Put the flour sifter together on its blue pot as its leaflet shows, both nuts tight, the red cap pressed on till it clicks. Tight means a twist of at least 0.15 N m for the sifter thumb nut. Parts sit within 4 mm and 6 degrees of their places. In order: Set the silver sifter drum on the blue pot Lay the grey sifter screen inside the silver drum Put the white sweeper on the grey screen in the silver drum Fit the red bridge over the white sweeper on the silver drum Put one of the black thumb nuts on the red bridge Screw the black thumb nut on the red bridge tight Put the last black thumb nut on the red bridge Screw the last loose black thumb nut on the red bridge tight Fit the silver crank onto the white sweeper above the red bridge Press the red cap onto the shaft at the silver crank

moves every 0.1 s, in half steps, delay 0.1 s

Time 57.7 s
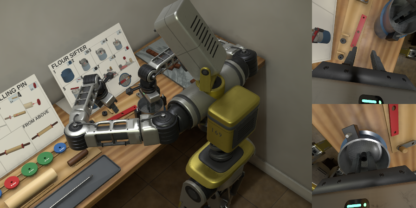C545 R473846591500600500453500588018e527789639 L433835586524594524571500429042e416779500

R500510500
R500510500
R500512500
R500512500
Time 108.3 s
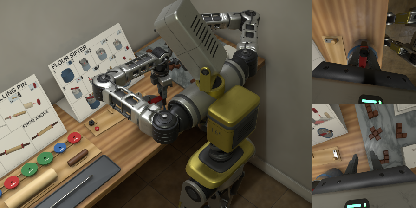C545 R500821659478594526576500565036e584777653 L487832600500600499535499406025e435771551

L500500500500608500500
L500502500500606500500
L500502500500606500500
L500502500500608500500
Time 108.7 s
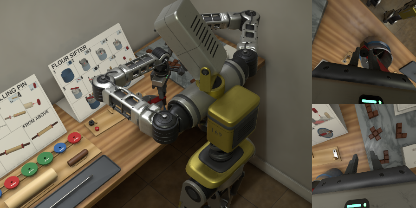C545 R500821659478594526576500565036e584777653 L487832600500600500455500410025e435772551

L498502501499608498500
L498502501499606498500
L500502500500606500500
L500502500500608500500
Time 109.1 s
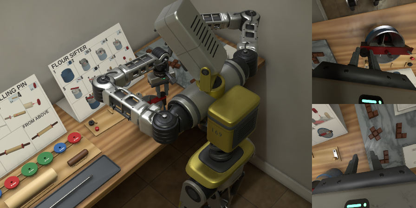C545 R500821659478594526576500565036e584777653 L487832601500600499404500471025e435772551

L500502500500608500500
L500502500500600500500
L500502500500562500500
hold
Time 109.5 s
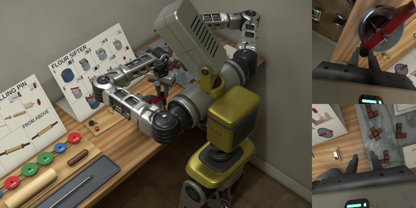C545 R500821659478594526576500565036e584777653 L487832600500600500416500554025e435773551

hold
L500502500500500500500
L500502500500500500515
L500502500500500500508
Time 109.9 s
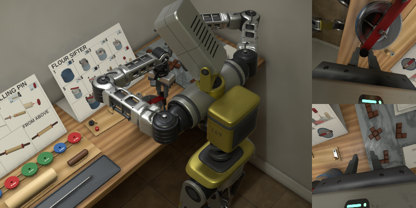C545 R500821659478594526576500565036e584777653 L487832600500600500418500557025e435773551

hold
hold
L500498500500492500500
L500498500500454500500
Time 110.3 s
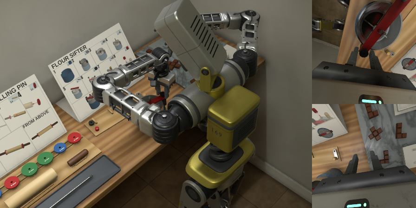C545 R500821659478594526576500565036e584777653 L487833600500600500418500557033e435773551

L498500501500414500500
L498500501500396500500e500494500
L500500500500394500500
L502500499500394500500
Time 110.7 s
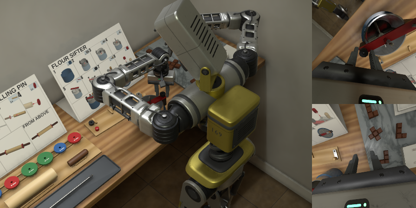C545 R500821659478594526576500565036e584776653 L487832601500600500400500496033e435772551

L502500499500392500500
L500500500500392500500
L500500500500394500500
L500500500500394500500
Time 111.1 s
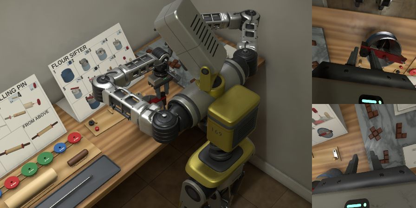C545 R500821659478594526576500565036e584776653 L487833600500600500428500431033e435772551

L500500500500392500500e503492503
L500500500500392500500
L501500502500394500500
L500500500500394500500
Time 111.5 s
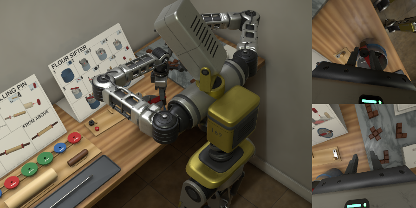C545 R500821659478594526576500565036e584777653 L487833600500600500501500400033e435771551

L500500500500392500500
L498500501500392500500
L500500500500394500500
L500500500500394500500
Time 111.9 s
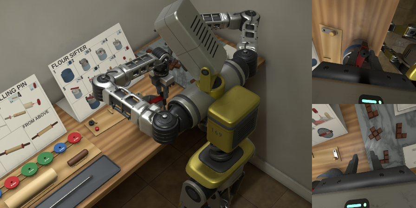C545 R500821659478594526576500565036e584777653 L487833601500600500574500432033e435771551

L500500500500392500500
L500500500500392500500
L500500500498394501500
L500500500498394501500
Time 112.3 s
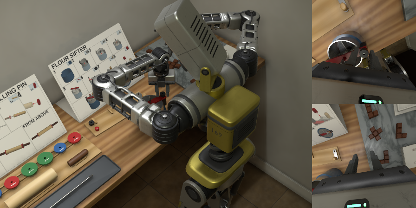C545 R500821659478594526576500565036e584777653 L487833601500600500600500508033e435771551

L500500500500392500500e499488498
L500500500500392500500
L500500500500394500500
L500500500500394500500
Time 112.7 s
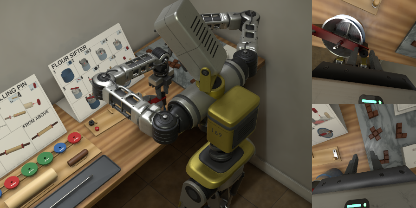C545 R500821659478594526576500565036e584777653 L487833601500600500562500578033e435769551

L500500500500392500500
L500500500498392501500
L500500500498400501500
L500500500500440500500
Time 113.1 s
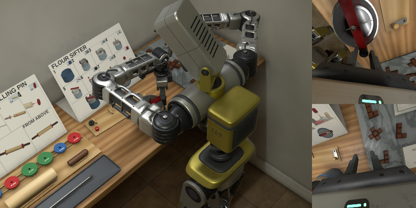C545 R500821659478594526576500565036e584777653 L487833601500600500485500599033e435769551

L500500500500480500500
hold
L500500500500500500481
hold
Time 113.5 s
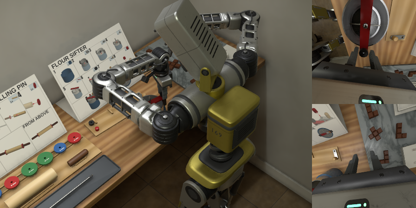C545 R500821659478594526576500565036e584777653 L487833601500600500459501591033e436768551

hold
hold
L500500500500508500500
L500500500500544500500
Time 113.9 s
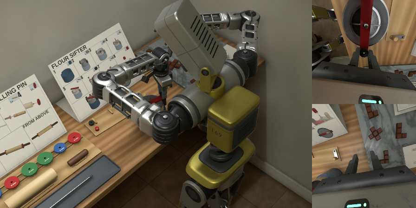C545 R500821659478594526576500565036e584777653 L487833601500600500459500591024e435768551

L500500500500582500500
L500500500500600500500
L500500500500602500500
L500500500500602500500
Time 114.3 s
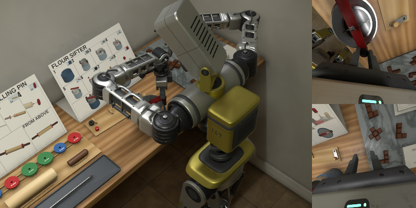C545 R500821659478594526576500565036e584777653 L487833601500600500510500599024e435769551

L500500500500602500500
L500500500500602500500
L500500500500604500500
L500500500500604500500
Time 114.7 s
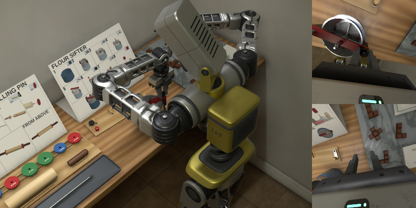C545 R500821659478594526576500565036e584777653 L487833600501600500577500564024e435770551

L500500500500602500500
L500500500501602502500
L500500500500602500500
L500500500500602500500
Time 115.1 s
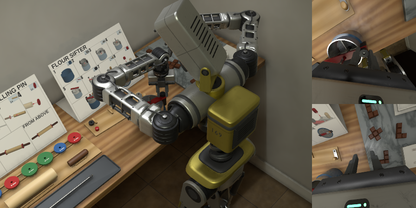C545 R500821659478594526576500565036e584777653 L487833600500600500600500490024e435771551

L500500500500604500500
L500500500502604499500
L501500502500602500500
L501500502500602500500e500494500
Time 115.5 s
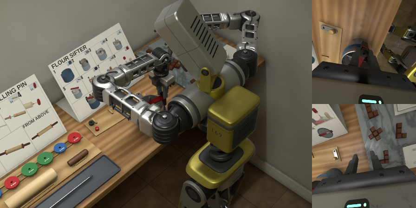C545 R500821659478594526576500565036e584777653 L487833600500600500563500422024e435772551

L500500500499602498500
L500500500499602498500
L500500500500604500500
L500500500502604499500
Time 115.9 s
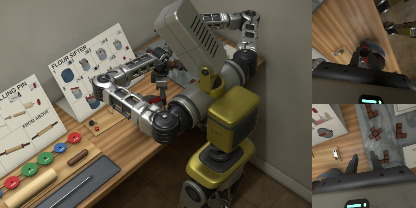C545 R500821659478594526576500565036e584777653 L487833601500600499490499400024e435771551

L500500500500602500500
L500502500500602500500
L500500500499602498500
L500502500500604500500
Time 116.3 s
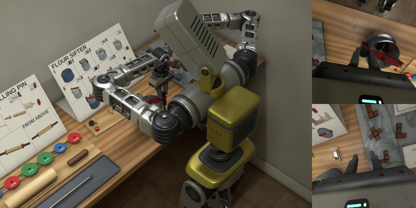C545 R500821659478594526576500565036e584777653 L487833600500600500423500437024e435772551

L498502501500596500500
L498502501500560500500
L498502501500524500500
hold
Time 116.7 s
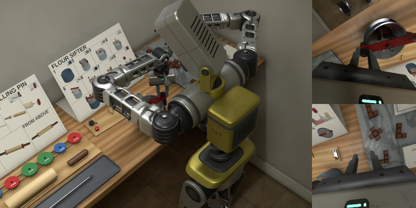C545 R500821659478594526576500565036e584777653 L487833600500600499400500494024e435772551

hold
L498502501501502502515
L498502501501502502511
hold
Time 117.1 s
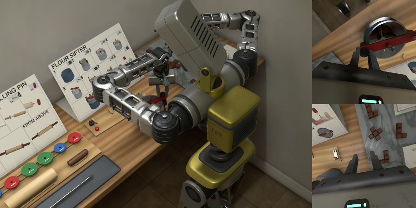C545 R500821659478594526576500565036e584777653 L487833600500600499400500497037e435772551

hold
hold
hold
L500498500500454500500
L500498500500408500500
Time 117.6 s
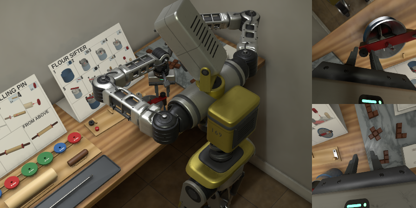C545 R500821659478594526576500565036e584777653 L487833600500600499400500497035e435772551

L500500500500392500500
L500500500500390500500
L500500500500390500500
L500496500500398500500e500492500
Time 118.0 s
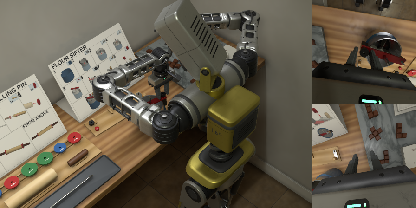C545 R500821659478594526576500565036e584777653 L487833600500600499430500429035e435772551

L500474500500436500500
L496452500500476500500
L481446498500486500500
L463450495500482500507
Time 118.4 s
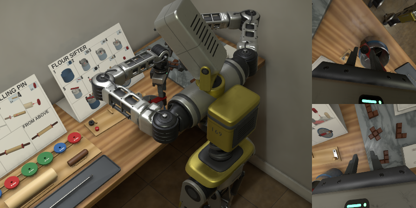C545 R500821659478594526576500565036e584776653 L487827600500600500473500404035e435769550

L435470493500478500500
L412492490500472500500
L402510488500470500500
L402522488500470500500
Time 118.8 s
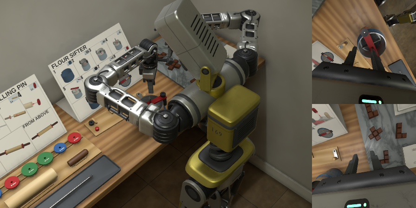C545 R500821659478594526576500565036e584776653 L473820599500600500490500400042e429766542

L402530488500470500500
L403534490501470502500
L405538489501470502500
L406540488500470500500
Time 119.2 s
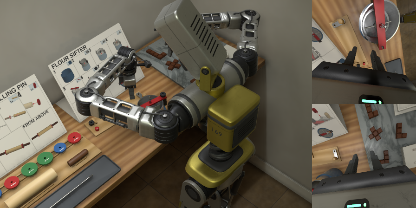C545 R500821659478594526576500565036e584776653 L451826596500600500513500401042e422769530

L409542489500470500500
L409544489499470503500
L409546489500470500500
L409548489500470500500
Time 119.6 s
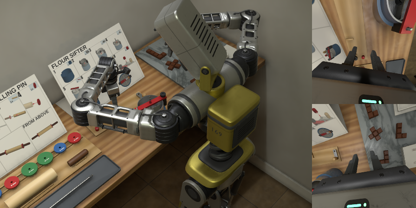C545 R500821659478594526576500565036e584776653 L428837594500600500539500408042e419775522

L412550490501470502500
L418550489501470502500
L434544491501476502500
L452536496501482502500
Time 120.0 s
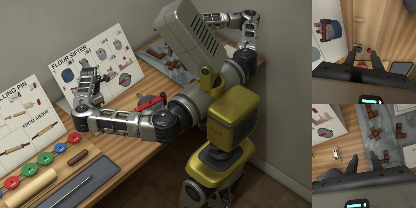C545 R500821659478594526576500565036e584776653 L411847591500600500557500418042e419780521

L472524497500488500500
L488514499500494500500
L496506502
hold
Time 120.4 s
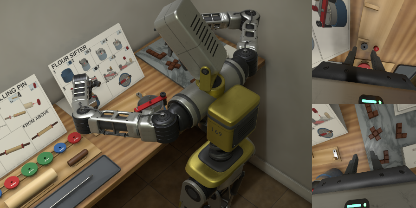C545 R500821659478594526576500565036e584776653 L404853590500600500565500424042e419782521

hold
hold
L500518500
L502538499
L503544497
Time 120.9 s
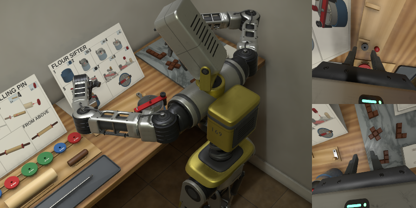C545 R500821659478594526576500565036e584776653 L404854591500600500565500424042e420783522

L502534499
L500524500
L500514500
L500508500
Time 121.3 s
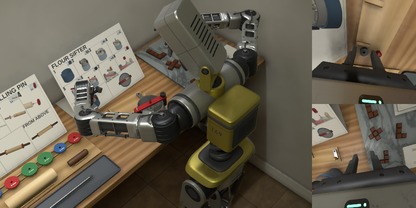C545 R500821659478594526576500565036e584776653 L404862590500600500565500424042e421787523

hold
L500500500
hold
L500498500500500500460
L500500500500500500460
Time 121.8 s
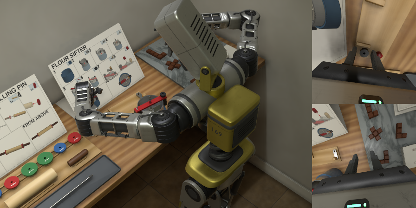C545 R500821659478594526576500565036e584776653 L404863590500600500565500424042e421788523

L500500500500500500460
L500500500500500500490
L500496500500500500490
L500478500500500500490
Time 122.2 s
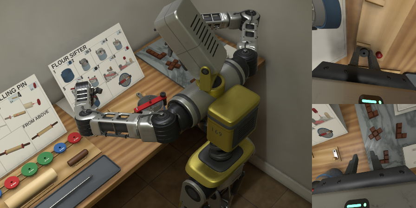C545 R500821659478594526576500565036e584776653 L404863590500600500565500424024e421788523

L504458498500498500500
L518448496500488500500e490468487
L539446493500478500500
L559442490499470498500
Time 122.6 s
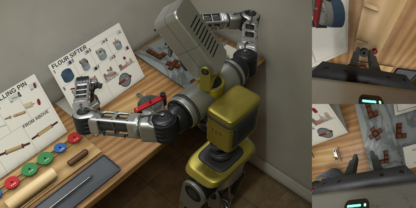C545 R500821659478594526576500565036e584777653 L407854590500600500569501428024e419783521

L572438489499466498500
L580440487498464501500
L584444486497462499500
L585446485499462498500
